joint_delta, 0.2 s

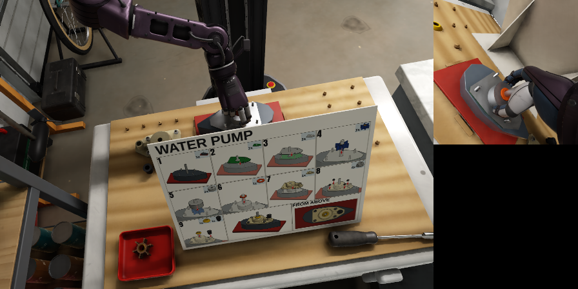R joints 101 62 -124 129 38 -59 84, 449 -200 89, 0 -2 -100, 100 4 0, 46, tips 13 10 104, 21 68 105, 6 69 105, -8 35 47, -18 35 43. Torso joints 693. Base. Camera 851 -339 737, -46 7 -88, 35 93 -11

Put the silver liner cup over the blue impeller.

R499501500500498501500485t501516497i499492499m500493498r500499501l500500500 B500500500
